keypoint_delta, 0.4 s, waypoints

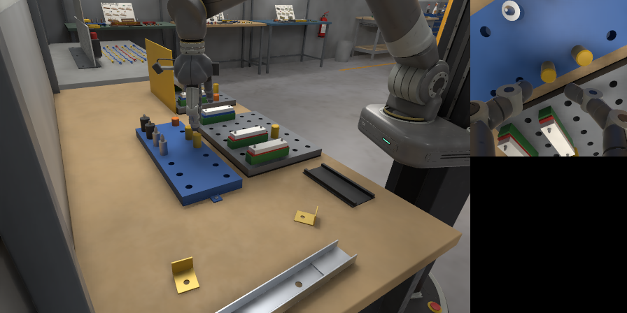R -100 304 766, 1 100 4, 0 -4 100, 38, tips 0 -32 175, 30 125 157, 0 30 178, -30 122 159. Base. Camera 1282, 1 48 87, 100 -3 0

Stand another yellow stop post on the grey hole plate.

R499549502500500495500500504t500500500i500500500m500499500r500503497 B500500500
